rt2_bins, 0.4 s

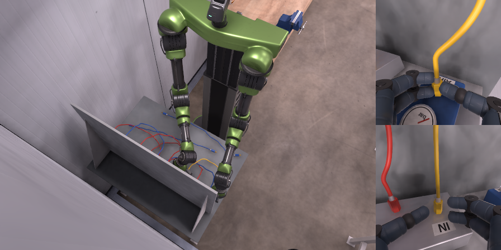R 542 91 947, 29 27 -92, -10 96 25, 24, tips 0 -21 130, 12 21 130, -12 20 130. L 557 279 924, 34 -45 -83, 14 89 -43, 4, tips 0 10 126, 12 -12 131, -12 -12 132. Base. Camera 879 404 2692, -34 -25 -91, -53 85 -3

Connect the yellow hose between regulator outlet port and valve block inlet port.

0 109 124 158 166 129 105 205 128 128 128 128 128 128 128 128 128 125 130 132 128 128 128 200 128 148 138 128 111 134 128 111 134 128 128 128
